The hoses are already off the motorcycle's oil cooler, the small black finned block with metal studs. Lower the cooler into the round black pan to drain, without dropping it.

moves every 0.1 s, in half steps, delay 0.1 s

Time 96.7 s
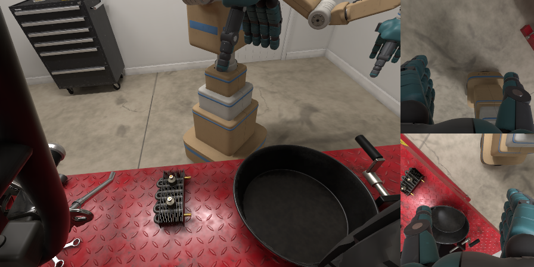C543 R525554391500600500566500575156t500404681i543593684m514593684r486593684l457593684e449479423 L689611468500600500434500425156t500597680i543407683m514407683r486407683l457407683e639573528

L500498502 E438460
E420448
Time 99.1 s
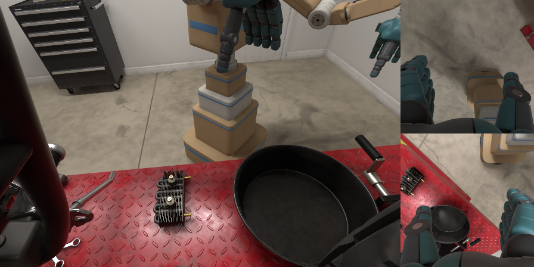C543 R526554389501600500568499573156t500404681i543593684m514593684r486593684l457593684e448481422 L690611468500600500434500425156t500597680i543407683m514407683r486407683l457407683e639573528

R470522407496524489500
R452534390494532490500
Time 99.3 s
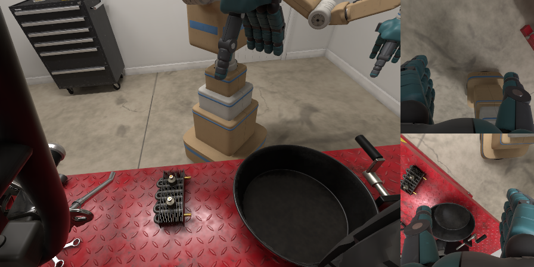C543 R524555381504600499572498569156t500404681i543593684m514593684r486593684l457593684e448484420 L690611468500600500434500425156t500597680i543407683m514407683r486407683l457407683e639573528

R430550382495536493500
R409566383495540498500e486556480
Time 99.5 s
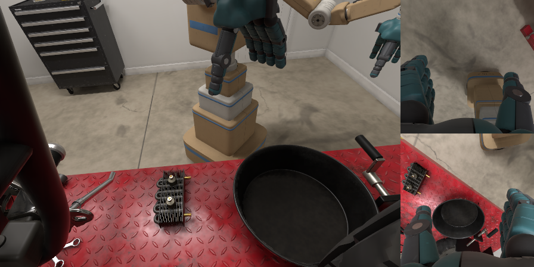C543 R521559367508600497579495560156t500404681i543593684m514593684r486593684l457593684e445494415 L690611468500600500434500425156t500597680i543407683m514407683r486407683l457407683e639573528

R389580393496544500500e483572483
R372592411499544503500
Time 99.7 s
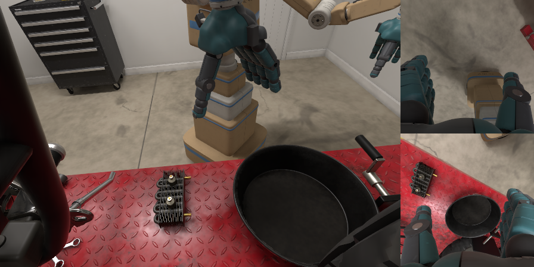C543 R512567353510599496587494548156t500404681i543593684m514593684r486593684l457593684e444500413 L689611468500600500434500425156t500597680i543407683m514407683r486407683l457407683e639573528

R366600433500542506500
R369598457502538510500
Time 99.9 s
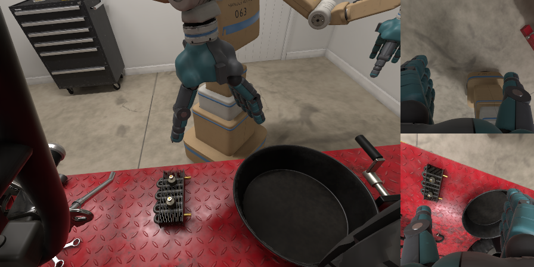C543 R499577342509599495594493533156t500404681i543593684m514593684r486593684l457593684e441508412 L690611468500600500434500425156t500597680i543407683m514407683r486407683l457407683e639573528

R383586477502532510500
R409568493502526510500
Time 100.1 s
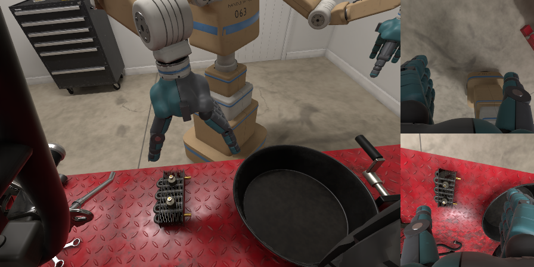C543 R485589336506600496598495518156t500404681i543593684m514593684r486593684l457593684e439516412 L689611468500600500434500425156t500597680i543407683m514407683r486407683l457407683e639573528

R439544503501516508500
R468518506
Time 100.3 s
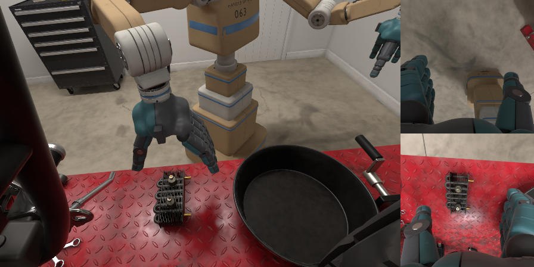C543 R474597334503600497600498508156t500404681i543593684m514593684r486593684l457593684e438521412 L689611468500600500434500425156t500597680i543407683m514407683r486407683l457407683e639573528

R488500507499502503500
hold
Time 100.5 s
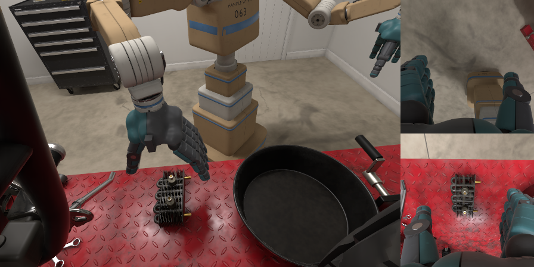C543 R471600334501600497600499505156t500404681i543593684m514593684r486593684l457593684e437523412 L689611468500600500434500425156t500597680i543407683m514407683r486407683l457407683e639573528

hold
hold
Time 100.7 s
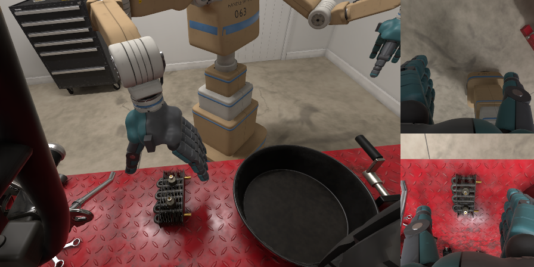C543 R471600334501600497600499505156t500404681i543593684m514593684r486593684l457593684e437523412 L690611468500600500434500425156t500597680i543407683m514407683r486407683l457407683e639573528

R498502505t500501500
R497512503t500506503i500498501m500498501r500498501l500498501
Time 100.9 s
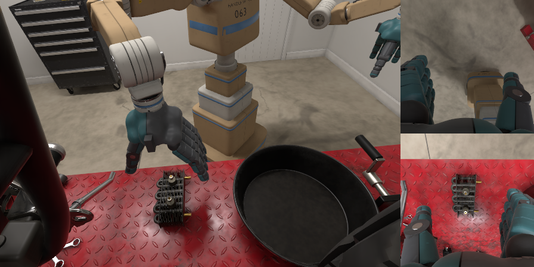C543 R471600334501600497600500505156t500404681i543593684m514593684r486593684l457593684e437523412 L690611468500600500434500425156t500597680i543407683m514407683r486407683l457407683e639573528

R494518502t500504500i500495500m500495500r500495500l500495500
R494520500t500504499
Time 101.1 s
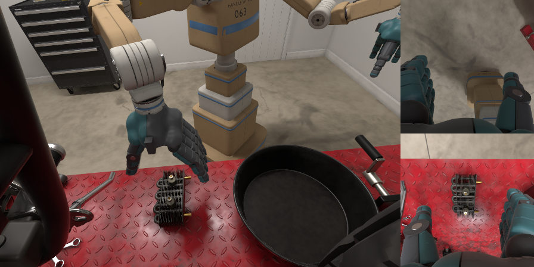C543 R470602334500600497600500505156t500405681i543593684m514593684r486593684l457593684e437526412 L690611468500600500434500425156t500597680i543407683m514407683r486407683l457407683e639573528

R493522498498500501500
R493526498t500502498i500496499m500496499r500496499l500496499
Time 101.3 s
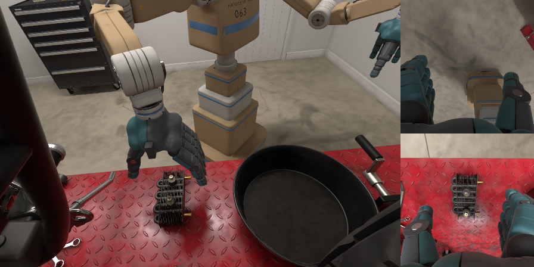C543 R470605333501600497600500505154t500409682i543589684m514589684r486589684l457589684e437529412 L689611468500600500434500425156t500597680i543407683m514407683r486407683l457407683e639573528

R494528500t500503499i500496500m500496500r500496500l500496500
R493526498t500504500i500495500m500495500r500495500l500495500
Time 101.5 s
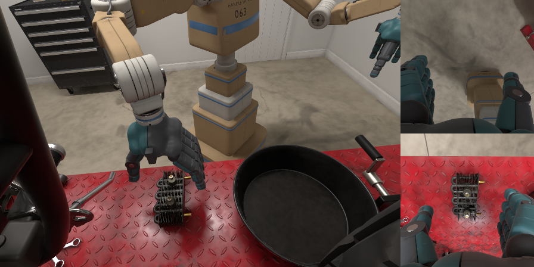C543 R469608332500600497600500505151t500410681i543587684m514587684r486587684l457587684e438533412 L690611468500600500434500425156t500597680i543407683m514407683r486407683l457407683e639573528

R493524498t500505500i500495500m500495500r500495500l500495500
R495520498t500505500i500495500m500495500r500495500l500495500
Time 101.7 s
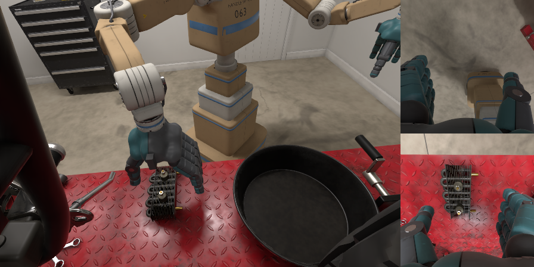C543 R469612331500600497600500505146t500412681i543584684m514584684r486584684l457584684e438536411 L690611468500600500434500425156t500597680i543407683m514407683r486407683l457407683e639573528

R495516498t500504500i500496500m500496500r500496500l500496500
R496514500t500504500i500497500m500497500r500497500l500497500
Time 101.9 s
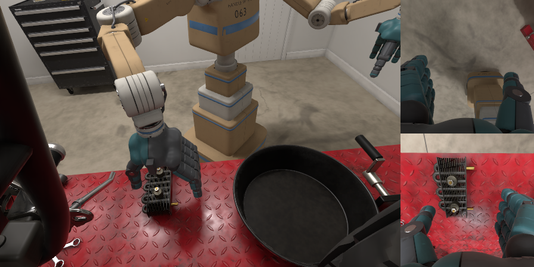C543 R468614331500600497600500505139t500415681i543580684m514580684r486580684l457580684e439539411 L689611468500600500434500425156t500597680i543407683m514407683r486407683l457407683e639573528

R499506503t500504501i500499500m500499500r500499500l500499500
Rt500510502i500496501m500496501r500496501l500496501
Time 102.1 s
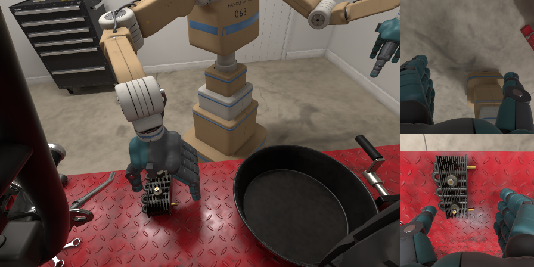C543 R468617330500600497600500505135t500417681i543578684m514578684r486578684l457578684e440542411 L690611468500600500434500425156t500597680i543407683m514407683r486407683l457407683e639573528

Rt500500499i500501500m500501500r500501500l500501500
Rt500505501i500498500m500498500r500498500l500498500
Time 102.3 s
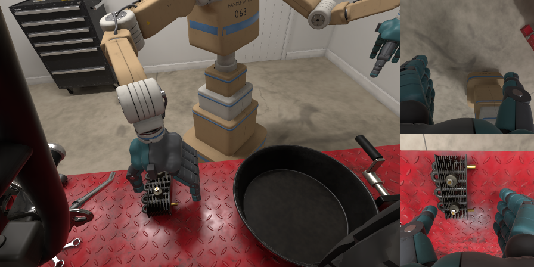C543 R468617330500600497600500505131t500420681i543577684m514577684r486577684l457577684e440542411 L690611468500600500434500425156t500597680i543407683m514407683r486407683l457407683e639573528

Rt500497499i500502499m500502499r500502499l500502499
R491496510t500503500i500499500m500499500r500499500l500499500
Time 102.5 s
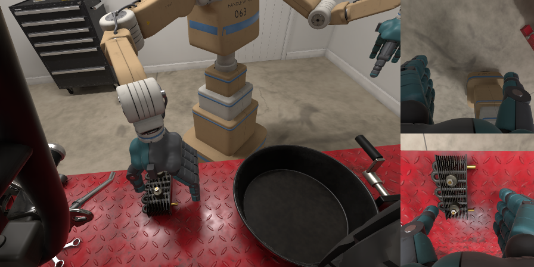C543 R468617330500600497600500505129t500422681i543577684m514577684r486577684l457577684e440542411 L690611468500600500434500425156t500597680i543407683m514407683r486407683l457407683e639573528

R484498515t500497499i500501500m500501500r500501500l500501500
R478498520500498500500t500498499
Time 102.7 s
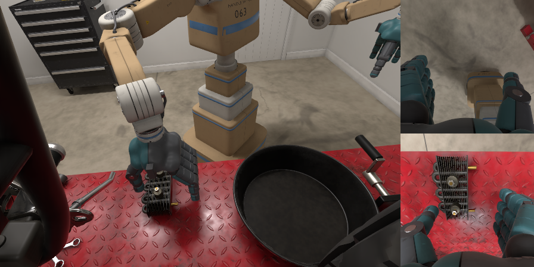C543 R467617331500600497600500505129t500422681i543577684m514577684r486577684l457577684e439541411 L690611468500600500434500425156t500597680i543407683m514407683r486407683l457407683e639573528

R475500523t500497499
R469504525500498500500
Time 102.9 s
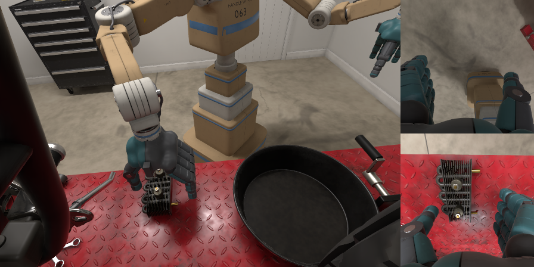C543 R465618333500600497600500506131t500421681i543578684m514578684r486578684l457578684e437539412 L689611468500600500434500425156t500597680i543407683m514407683r486407683l457407683e639573528

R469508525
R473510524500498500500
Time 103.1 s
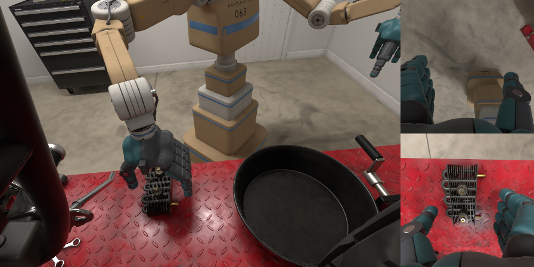C543 R461619335500600497600500507132t500420681i543578684m514578684r486578684l457578684e435536414 L689611468500600500434500425156t500597680i543407683m514407683r486407683l457407683e639573528

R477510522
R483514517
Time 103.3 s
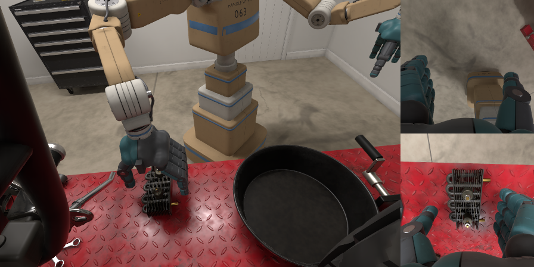C543 R459621337500600497600500507132t500420680i543578684m514578684r486578684l457578684e433533415 L689611468500600500434500425156t500597680i543407683m514407683r486407683l457407683e639573528

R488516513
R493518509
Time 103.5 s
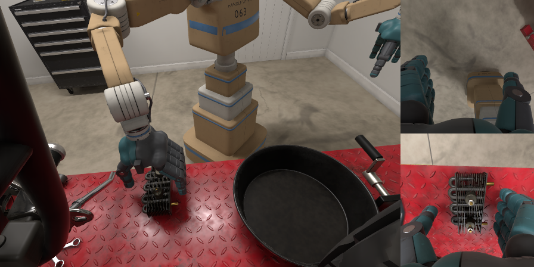C543 R457623338500600497600500507132t500420680i543578684m514578684r486578684l457578684e432532416 L690611468500600500434500425156t500597680i543407683m514407683r486407683l457407683e639573528

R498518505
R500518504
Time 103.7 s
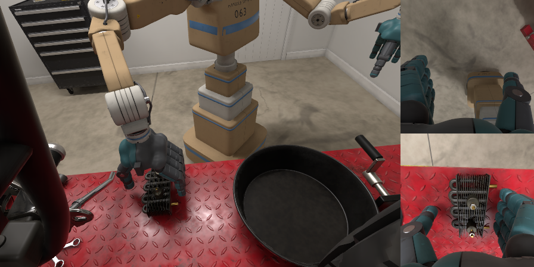C543 R457626338500600497600500507132t500420680i543578684m514578684r486578684l457578684e432534417 L690611468500600500434500425156t500597680i543407683m514407683r486407683l457407683e639573528

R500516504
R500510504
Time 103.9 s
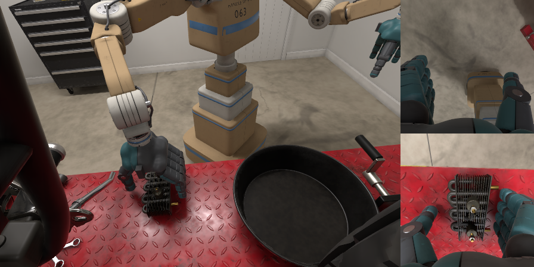C543 R457628338500600497600500507132t500420680i543578684m514578684r486578684l457578684e432538417 L689611468500600500434500425156t500597680i543407683m514407683r486407683l457407683e639573528

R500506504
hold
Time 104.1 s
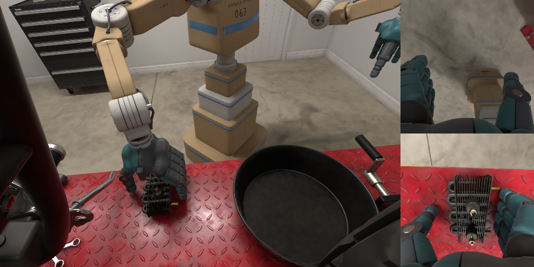C543 R457630338500600497600500507132t500420680i543578684m514578684r486578684l457578684e432540417 L689611468500600500434500425156t500597680i543407683m514407683r486407683l457407683e639573528

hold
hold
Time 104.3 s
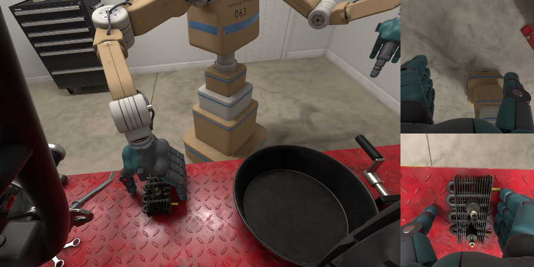C543 R457630338500600497600500507132t500420680i543578684m514578684r486578684l457578684e432541417 L689611468500600500434500425156t500597680i543407683m514407683r486407683l457407683e639573528

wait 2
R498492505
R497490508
